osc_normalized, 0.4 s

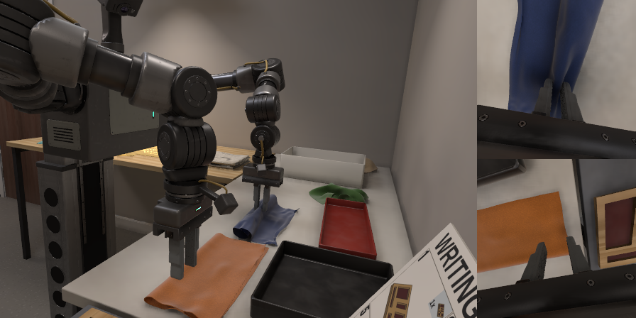R 511 -339 863, 0 0 -100, 0 -100 0, 33. L 510 87 825, 0 0 -100, -100 -1 0, 15. Base. Camera 769 -762 1161, -36 91 -22, 92 38 5

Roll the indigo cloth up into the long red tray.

[0.000, 0.000, 0.000, 0.000, 0.000, 0.000, 0.40, 0.031, 0.010, 0.137, 0.000, -0.001, 0.015, 0.91, 0.000, 0.000, 0.000]
